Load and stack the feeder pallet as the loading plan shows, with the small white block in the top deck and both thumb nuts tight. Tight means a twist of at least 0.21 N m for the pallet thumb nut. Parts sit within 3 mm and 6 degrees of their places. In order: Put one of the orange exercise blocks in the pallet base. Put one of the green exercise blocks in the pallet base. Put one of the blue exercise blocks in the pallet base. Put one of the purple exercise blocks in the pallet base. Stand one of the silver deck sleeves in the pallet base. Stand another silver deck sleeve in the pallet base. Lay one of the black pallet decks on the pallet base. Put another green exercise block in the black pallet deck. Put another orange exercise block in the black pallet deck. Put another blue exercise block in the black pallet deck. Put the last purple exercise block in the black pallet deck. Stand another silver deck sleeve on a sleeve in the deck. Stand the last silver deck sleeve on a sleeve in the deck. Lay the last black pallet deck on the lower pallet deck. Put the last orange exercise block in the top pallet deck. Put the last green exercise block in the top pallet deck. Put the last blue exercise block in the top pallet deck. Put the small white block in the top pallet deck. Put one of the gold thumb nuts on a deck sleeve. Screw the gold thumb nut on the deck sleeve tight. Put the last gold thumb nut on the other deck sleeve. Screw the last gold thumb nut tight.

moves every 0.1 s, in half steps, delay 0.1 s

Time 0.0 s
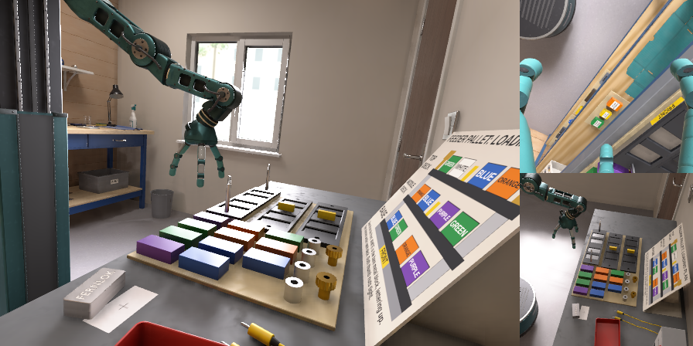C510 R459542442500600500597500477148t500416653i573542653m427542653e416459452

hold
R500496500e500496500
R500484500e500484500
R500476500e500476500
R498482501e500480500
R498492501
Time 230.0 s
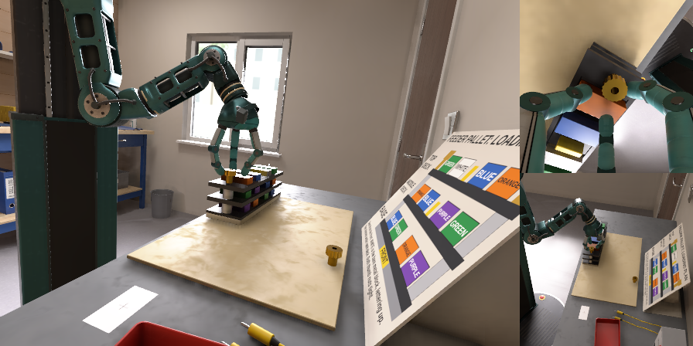C510 R487527406500600500406500535041t500473652i528516653m477513652e413500405

R468500488
R490500478i499500500
R500500470i502501500
R493500469t500503499i503502501
R482500473t500504499
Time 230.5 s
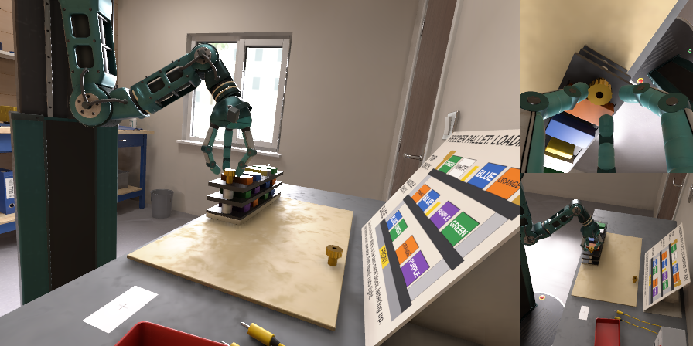C510 R483527402500600500406500535039t500469653i522513652m477513652e408500404

R474500480t500505498
R486502478t500507498
R512500468
R526500478t500505499
R524500502t500499500
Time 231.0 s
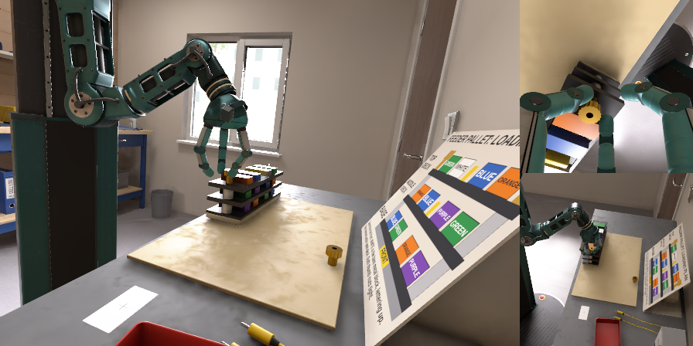C510 R482527395500600500407500536037t500475652i524514653m476514652e407500403

R526500514t500498501
R533500509t500497501
R533500497m504498499
R529500486m505497499
R506500498499492498500m507496498
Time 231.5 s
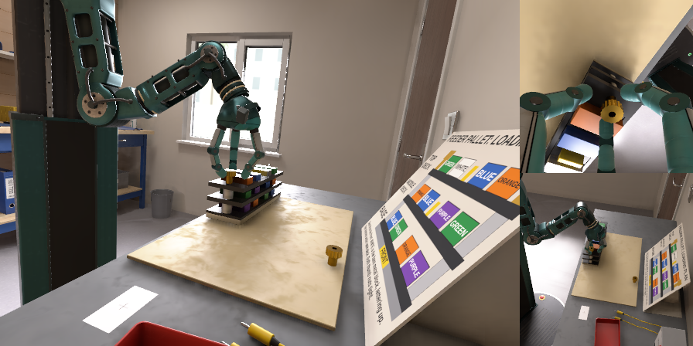C510 R489527397500600500406499535042t500473652i524514653m472516654e413500403

R478500523499482498500m508495498
R471500527500482500500m508495498
R482500515m506497498
Rm500500499
Rm497502501
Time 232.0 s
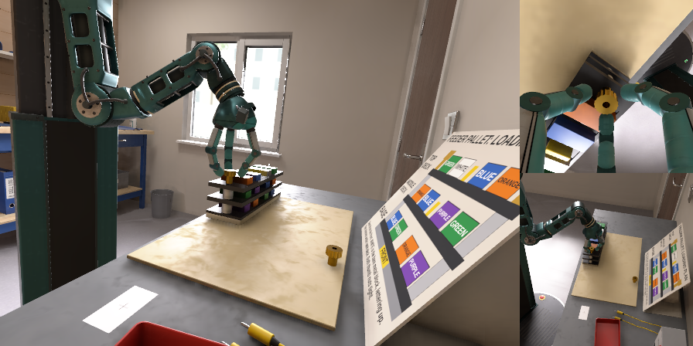C510 R485527400500600500403500526035t500473652i524514653m480511651e410500404

hold
hold
R524498502500512500500
R544498505500520500500
R527500505500516500500
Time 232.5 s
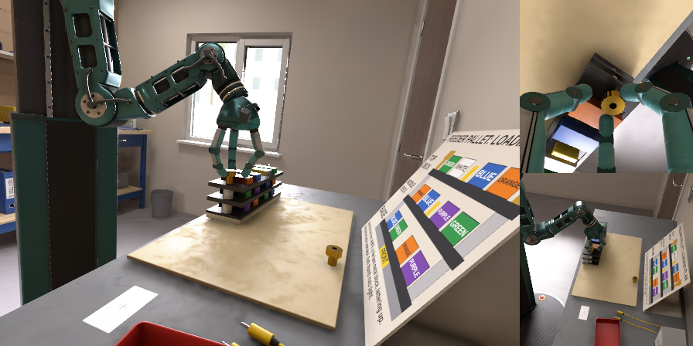C510 R489527400500600500405500531039t500473653i525514653m477513653e412500404

R496500506i497498499
R479500514i494497498
R478500523i494496498
R487500530i493496498
R494500530i492495498
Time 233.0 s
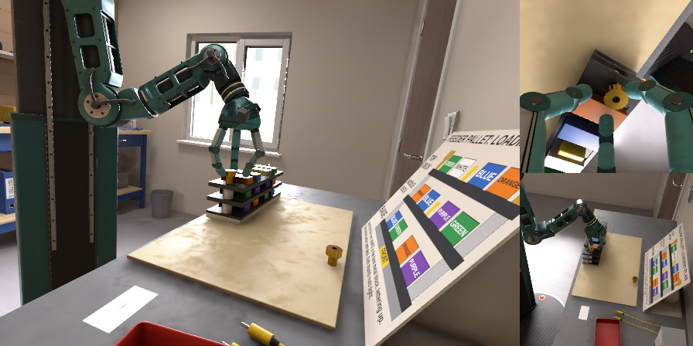C510 R488527403500600500407500536041t500473653i528516654m477513653e413500404

R481500517i491495497
R464500500i491495497
R474500486i495497498
R494500477i502501501
R498502469
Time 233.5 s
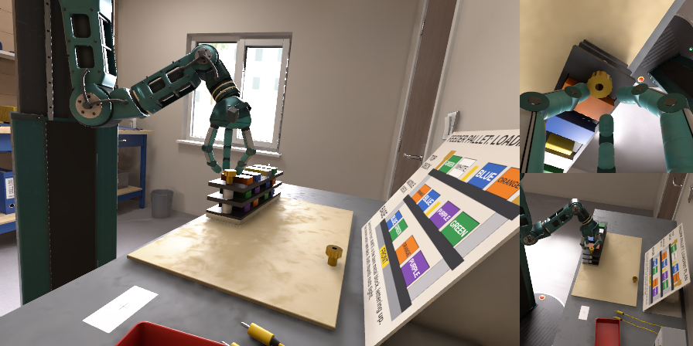C510 R483527405501600501406500535036t500470653i519511651m477513653e408500404

R489502470t500504499i504502502
R479500476t500505499i502501501
R474500482t500506498
R493500475t500507498
R518500468
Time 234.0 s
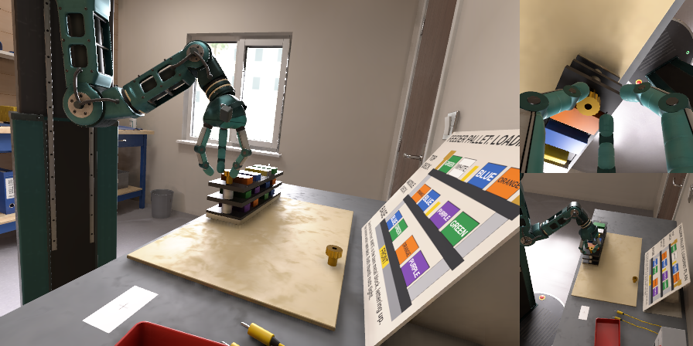C510 R480527398500600500407500536039t500470653i523513653m477513653e405500404

R527500486t500502499
R522502509t500499501
R528500513t500498501
R534500505t500498501m503498499
R531500493
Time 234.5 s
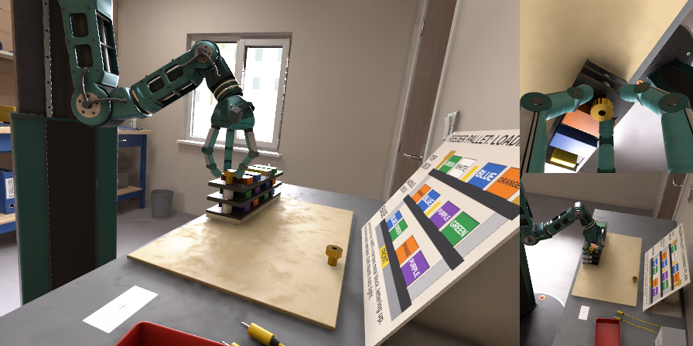C510 R486527397500600501406499535040t500474653i523513653m473516654e410500403

R528500488m506497498
R524500508m507496498
R518500532m508495497
R498500530m503498499
R482498515m499500500
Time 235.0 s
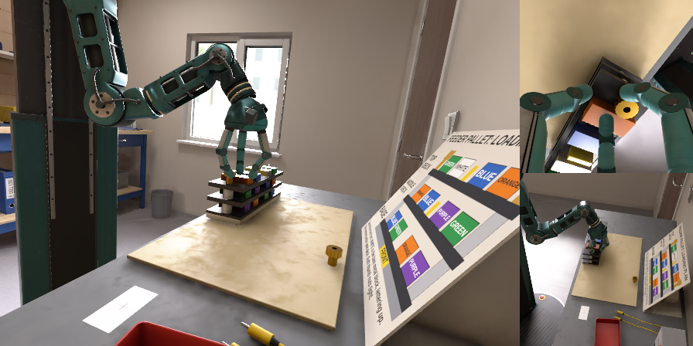C510 R492527400500600500407500536037t500473653i524514653m478512652e416499404

R474500518
R477500525i497498499m498501501
R488500532i496498498
R496500531i494497498
R480500516i493496497
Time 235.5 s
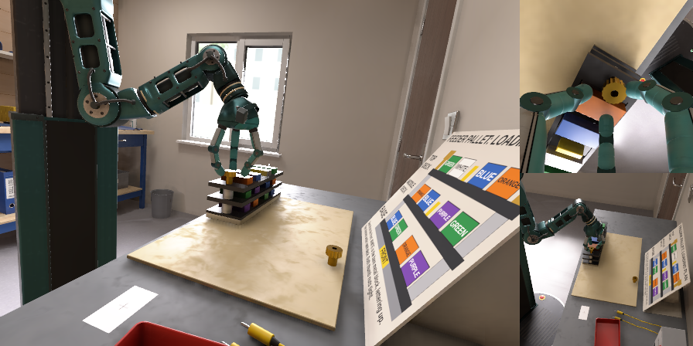C510 R487527405500600500407500536041t500473653i529516654m477513652e413500405

R463500498i492495497
R474500486i496498499
R496500476i501500501
R498502469t500502499
R489502468i502501501
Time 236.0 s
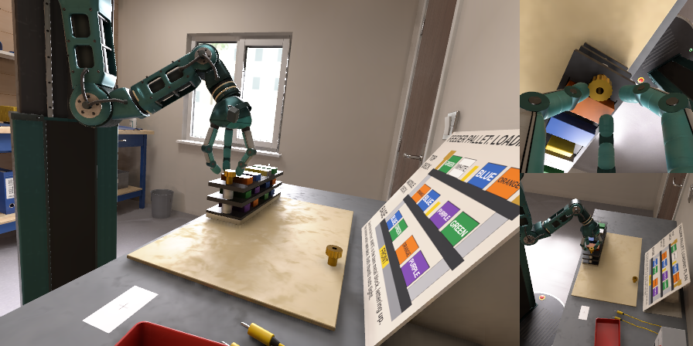C510 R483527403501600500406500535038t500470654i522513652m477513653e408500404

R478500474t500504498
R474500482t500506498
R493500475t500507498
R518500468t500508498
R527500486t500503499
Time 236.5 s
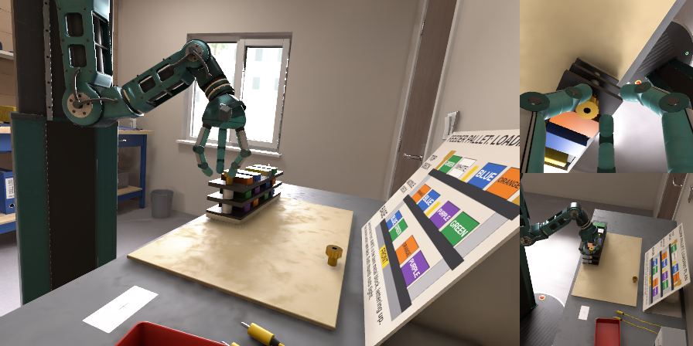C510 R481527396500600500407500536037t500474652i523513653m477513653e405500404

R524500508t500499501
R528500513t500497501
R534500505
R531500493m504497498
R528500488m506497498
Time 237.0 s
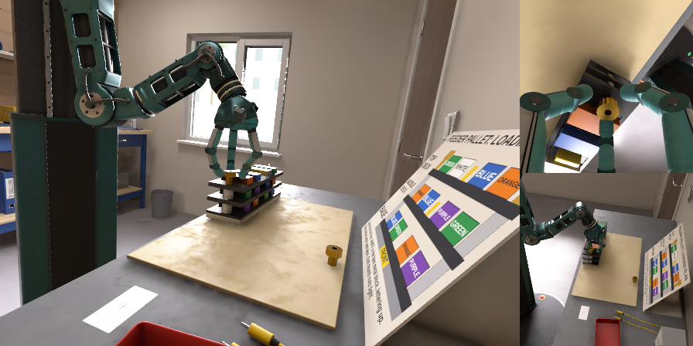C510 R488527397500600500406500535041t500473652i523513653m472516654e412500403

R524500508m507496498
R518500532m508495498
R498500530m503498499
R482498515m499500500
R474500518
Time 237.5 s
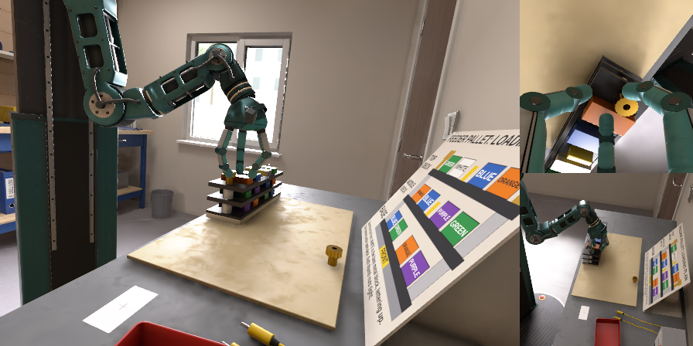C510 R491527400500600500406500535038t500473652i526515653m479512652e416499404

R477500525i497498499
R486500533i495497498
R496500531
R481500517i492496497
R463500498i492496497
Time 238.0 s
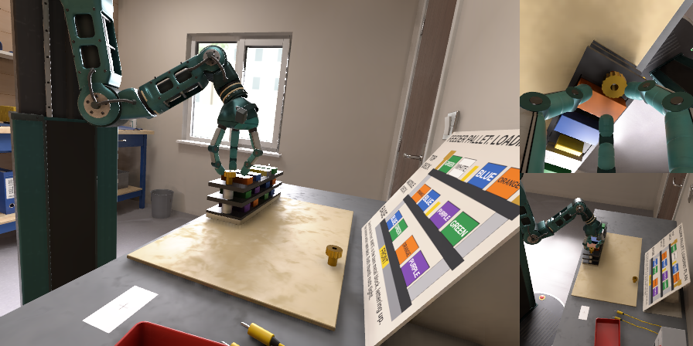C510 R487527406500600500406500535040t500473652i526515653m477513652e412500405

R475500483i497498499
R496500476i501501501
R498500469
R490502465i502501501
R477502470t500504499
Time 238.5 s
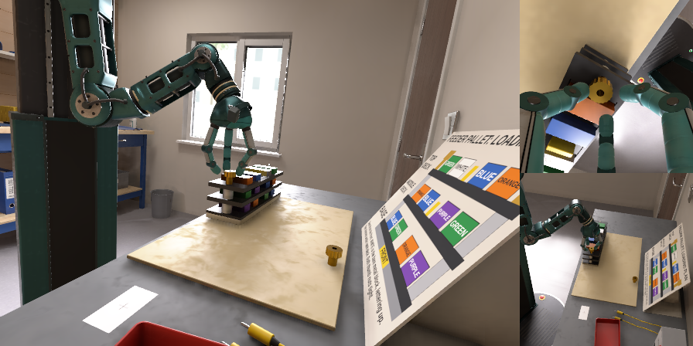C510 R483527402500600500406500535039t500469653i522513652m477513652e408500404

R474500480t500505498
R493500475t500507498
R519500470t500507498
R528500488t500502500
R524500508t500499500
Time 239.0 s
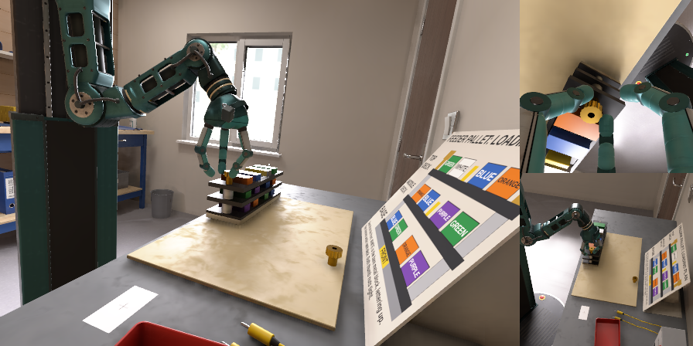C510 R482527395500600501407500536036t500475652i523513652m476514652e407500403

R530498513t500498501
R536500511499498496500
R525502517499490498500
R501504521500482500500t500499500
R491502516500486500500m503498499
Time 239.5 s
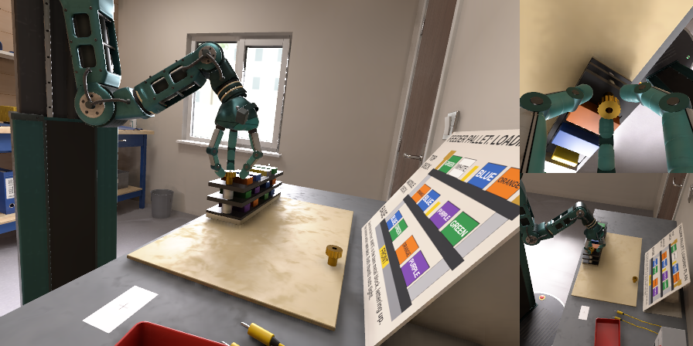C510 R487528399500600500405500530038t500473653i523513652m475514653e412500404

hold
Rm500500501
Rm500500501
Rt500503500i498499500m502499500
R502502499t500505500i496498500m505497500
